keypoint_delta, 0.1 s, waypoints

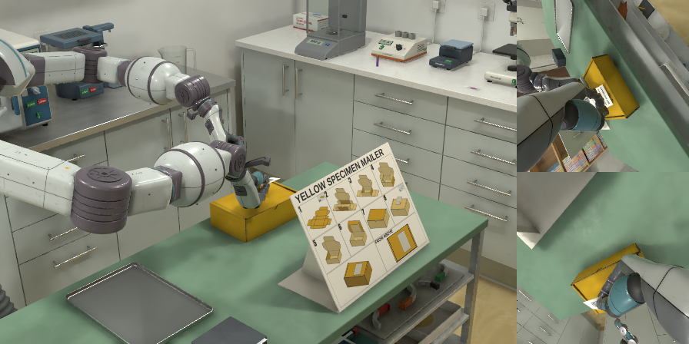R -5 893 1834, 38 20 90, -7 98 -19, 0, tips 22 51 152, 25 66 154, 8 56 78. L -45 855 1988, 87 47 11, 11 -41 90, 0, tips 44 -96 117, 40 -136 150, 7 -50 80. Base. Camera 1905, -1 42 91, 100 2 0

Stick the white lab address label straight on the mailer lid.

R500504501t506512496i501491496m500499501 L518503505471547489473538486t501500500i500500500m500500500 B500501500
